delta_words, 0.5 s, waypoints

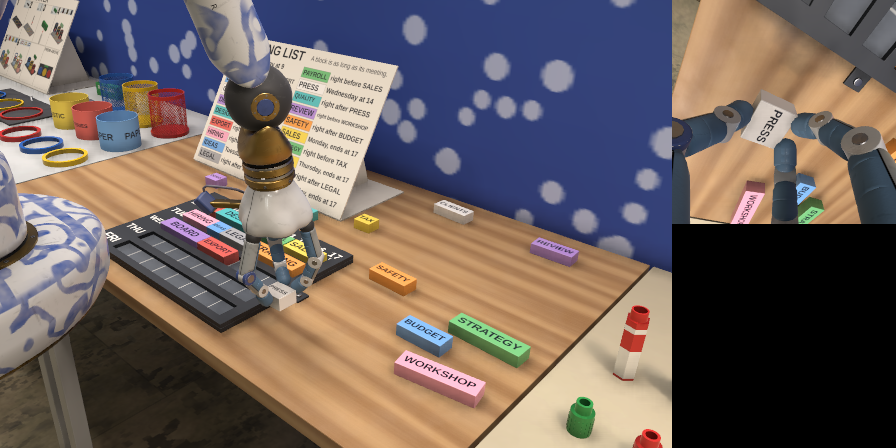R -62 432 706, 9 99 8, 67 -12 73, 26, tips 0 -34 147, 12 8 148, -12 8 147. Base. Camera 514, 0 44 90, 100 -1 0

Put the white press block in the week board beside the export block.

R left 59 down 1 away 136 tipnear 1 cw 1 tipleft 1 close 15t500510497i499493498m500495499 B500500500
